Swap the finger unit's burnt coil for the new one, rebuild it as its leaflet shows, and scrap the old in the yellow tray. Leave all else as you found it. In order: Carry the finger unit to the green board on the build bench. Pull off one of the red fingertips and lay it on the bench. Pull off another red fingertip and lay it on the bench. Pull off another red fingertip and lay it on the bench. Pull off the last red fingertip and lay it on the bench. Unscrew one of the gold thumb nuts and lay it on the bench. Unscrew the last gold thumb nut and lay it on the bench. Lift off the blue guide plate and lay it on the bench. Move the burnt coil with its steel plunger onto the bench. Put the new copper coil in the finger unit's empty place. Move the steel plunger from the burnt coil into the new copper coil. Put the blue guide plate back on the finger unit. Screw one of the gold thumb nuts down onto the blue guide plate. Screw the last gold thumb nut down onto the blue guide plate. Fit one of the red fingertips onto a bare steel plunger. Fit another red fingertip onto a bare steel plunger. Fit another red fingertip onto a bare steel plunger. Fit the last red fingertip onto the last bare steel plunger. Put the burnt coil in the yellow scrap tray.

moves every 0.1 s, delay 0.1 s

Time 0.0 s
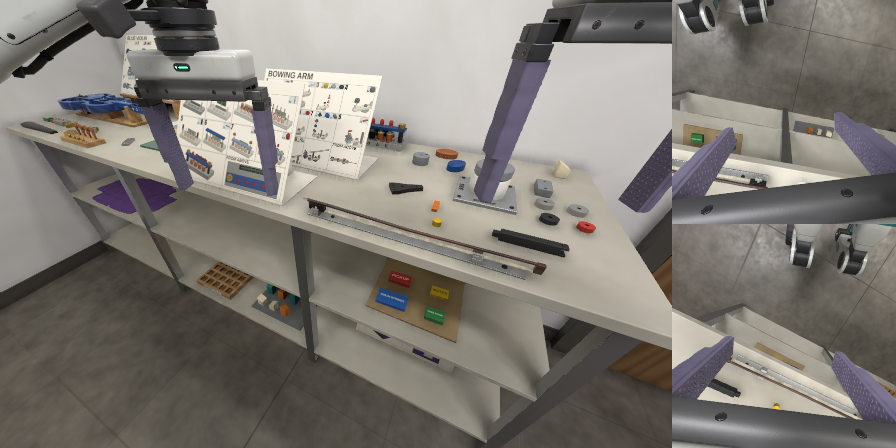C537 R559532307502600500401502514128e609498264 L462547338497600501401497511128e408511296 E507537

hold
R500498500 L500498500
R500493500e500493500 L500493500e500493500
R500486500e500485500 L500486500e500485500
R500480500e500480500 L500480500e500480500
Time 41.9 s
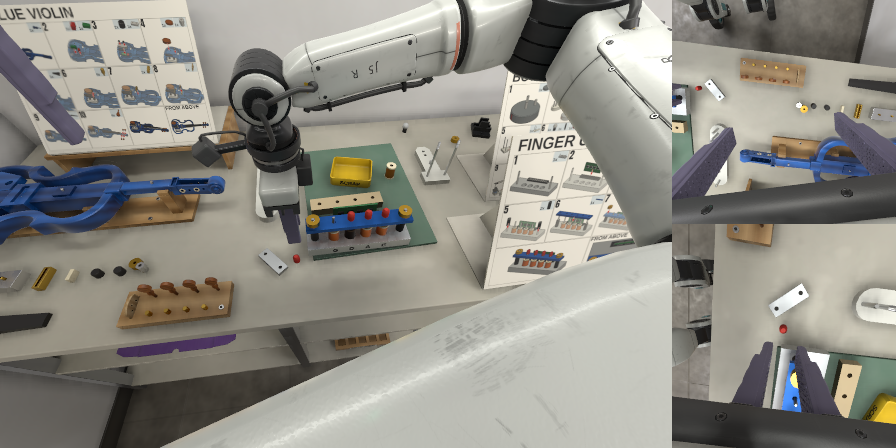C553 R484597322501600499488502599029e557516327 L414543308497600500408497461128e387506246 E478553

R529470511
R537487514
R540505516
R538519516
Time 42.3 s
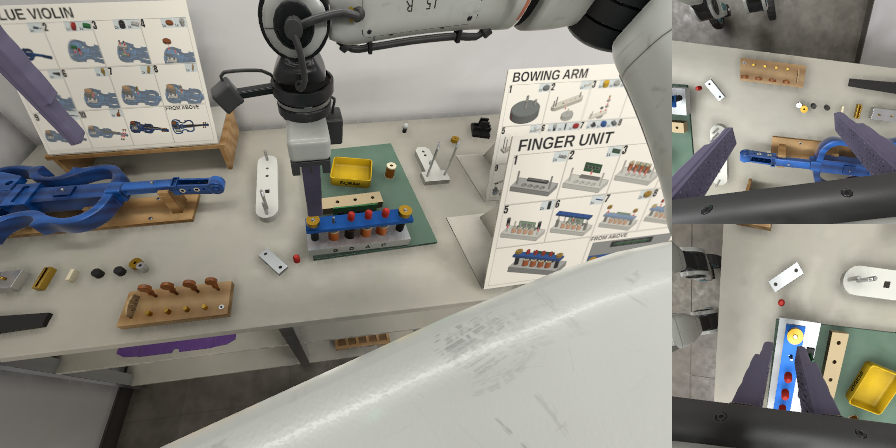C553 R497584326500600499488501599029e570510325 L414543308497600500408497461128e387506246 E478553

R533526514
R522524509
R512517505
R505509502
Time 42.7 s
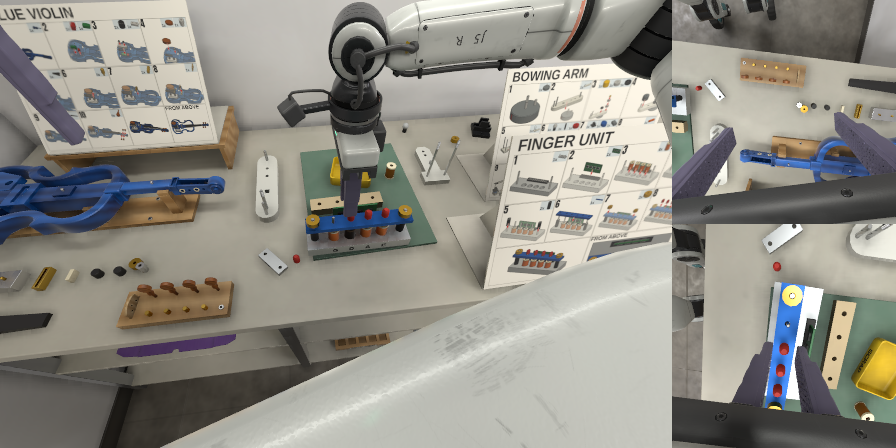C553 R510594332501600498488502599029e583516323 L414543308497600500408497461128e386506246 E478553

hold
hold
hold
R499507500
R499514499
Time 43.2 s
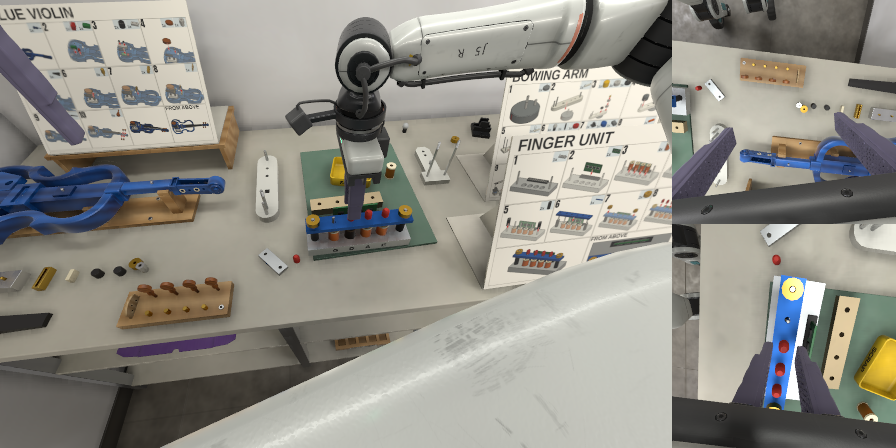C553 R512596332501600498488502599029e584517323 L414543308497600500408497461128e387506246 E478553

R500515499
R500511500
R500506500
hold
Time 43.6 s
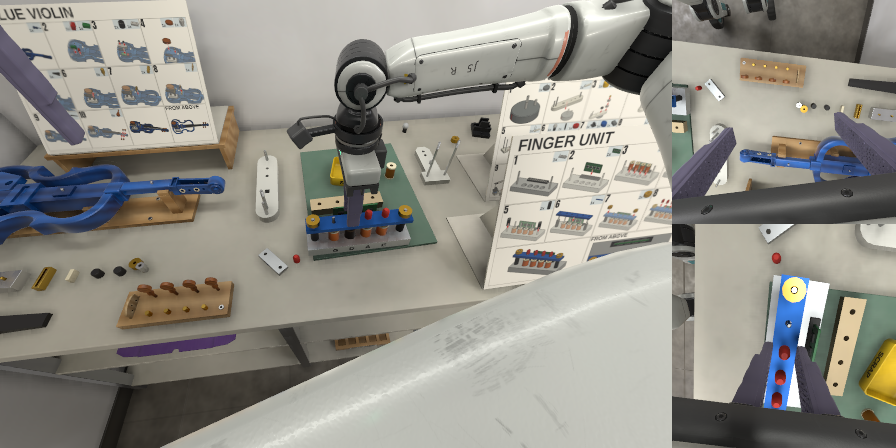C553 R512602332501600498488502599029e583519324 L414543308497600500408497461128e387506246 E478553

hold
R500500500500500500480
hold
hold
hold
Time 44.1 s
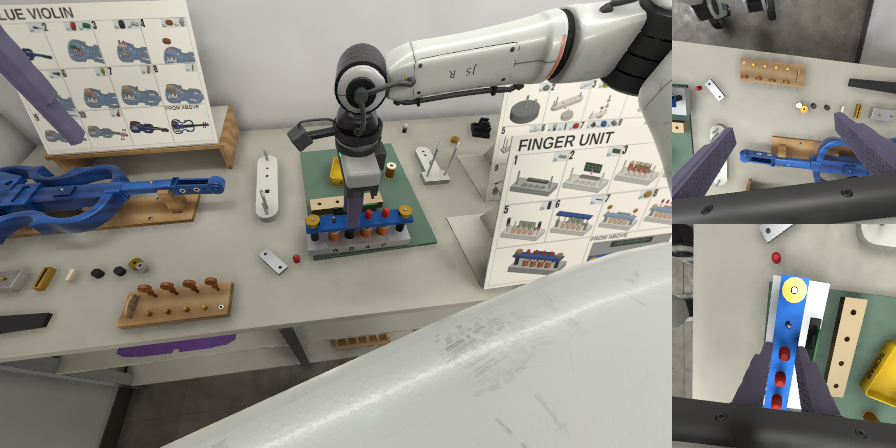C553 R512602332501600498488502599023e583520324 L414543308497600500408497461128e387506246 E478553

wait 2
R500499500500500500495
R500496500
R500492501
R500491500e499493499
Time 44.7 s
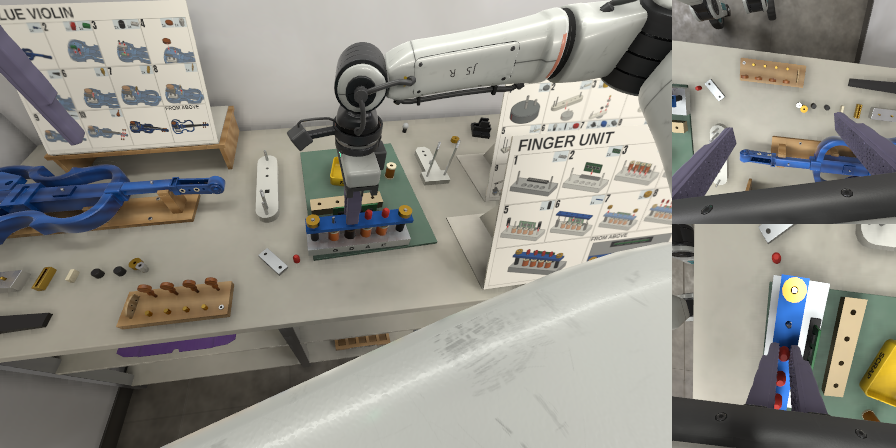C553 R512601332501600498488502599014e583520324 L414543308497600500408497461128e387506246 E478553

R500491500
R500488500
R500486500
R500491500
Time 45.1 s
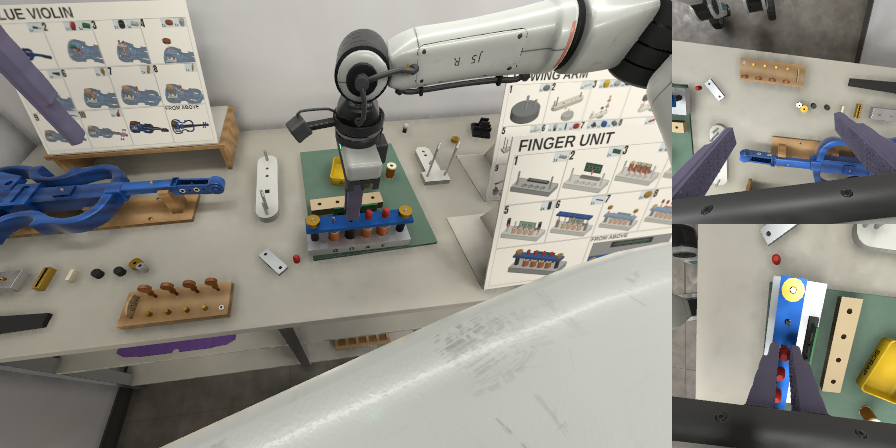C553 R512598332501600498488502599014e584517323 L414543308497600500408497461128e387506246 E478553

hold
hold
hold
R502498493
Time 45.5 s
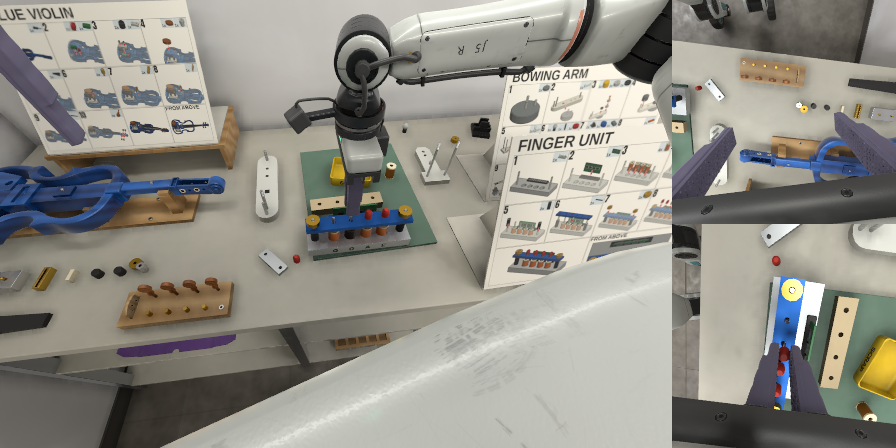C553 R512595332501600498488502599014e584516323 L414543308497600500408497461128e387506246 E478553

R504497484
R506504473
R508515464
R508528465
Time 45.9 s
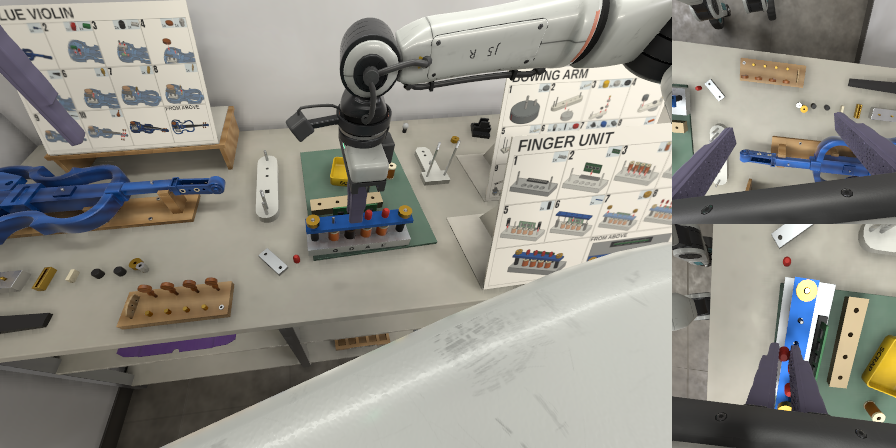C553 R513596326501600499488501599014e586516322 L414543308497600500408497461128e387506246 E478553

R507537471e500512502
R504544480
R502545488
R501539494
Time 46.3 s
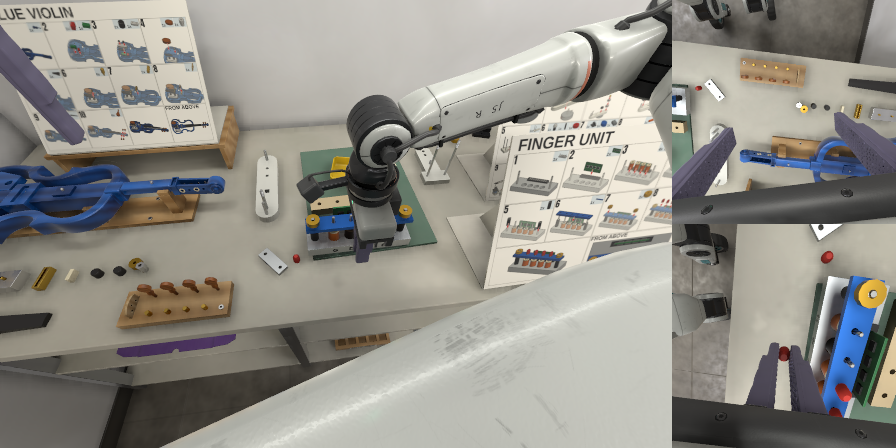C553 R516611313501600499488502599014e586522323 L414543308497600500408497461128e387506246 E478553

R500529499
R500518500
R500510500500500500516
R500505501500500500500
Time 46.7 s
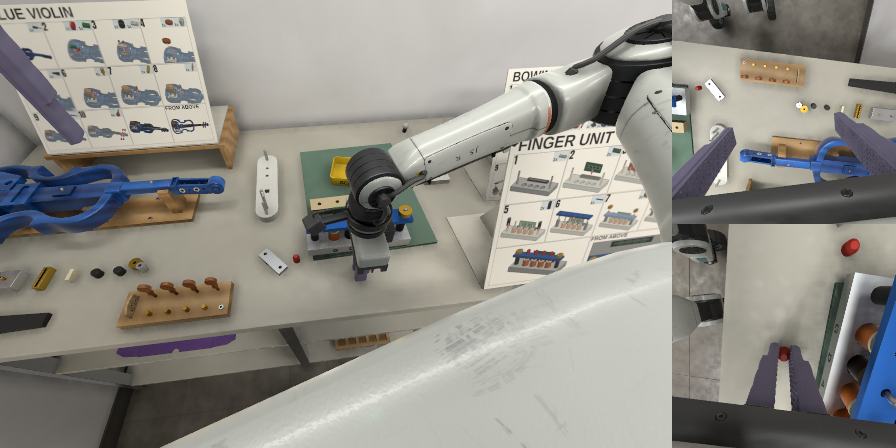C553 R516624311501600498488502599014e584529325 L414543308497600500408497461128e387506246 E478553

hold
hold
hold
hold
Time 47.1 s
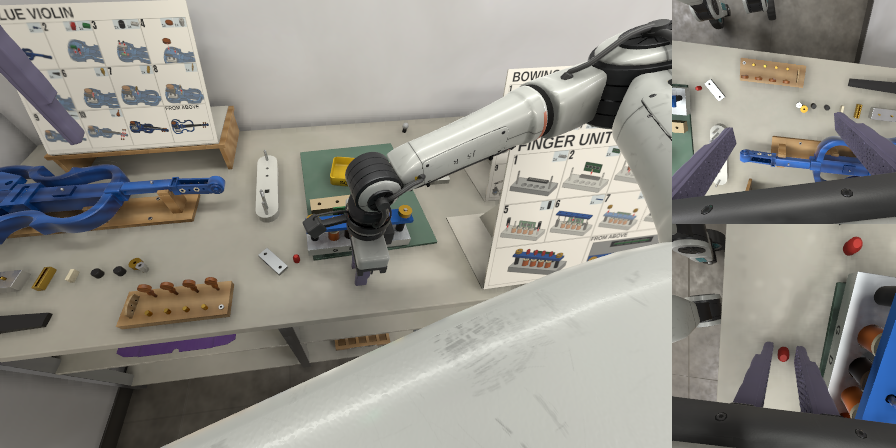C553 R516625312501600498488502599030e583530325 L414543308497600500408497461128e387506246 E478553

hold
hold
R500492500
R500483500
R500471500e505484497
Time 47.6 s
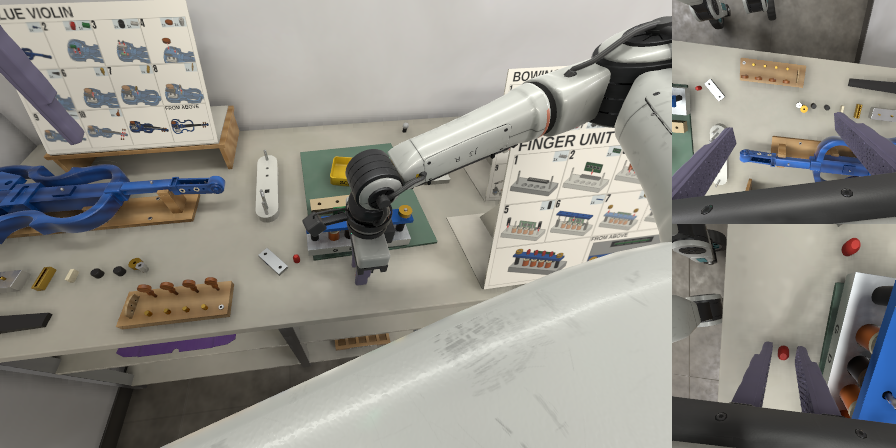C553 R516623312501600498488502599030e584529325 L414543308497600500408497461128e387506246 E478553

R500461501e507478496
R502456507e509477494
R503456513e511479493
R504460520e511484493
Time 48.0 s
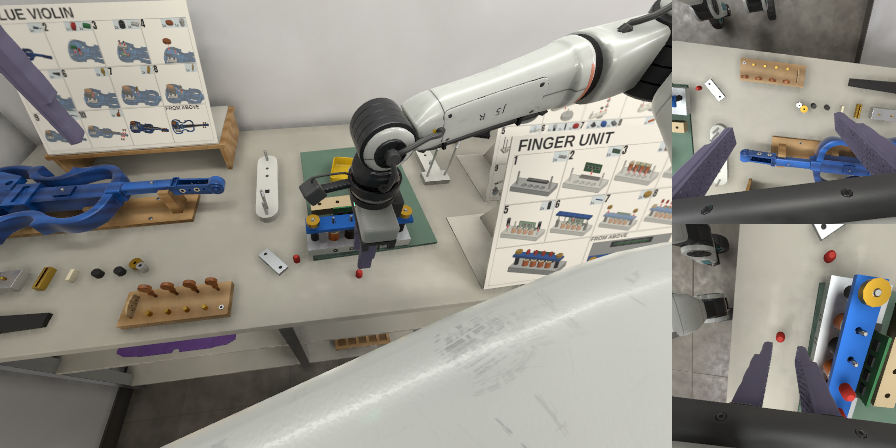C553 R517606314501600499488502599030e587521323 L414543308497600500408497461128e387506246 E478553

R505466529e510488494
R507478536e506495496
R508491538e504500498
R506502528
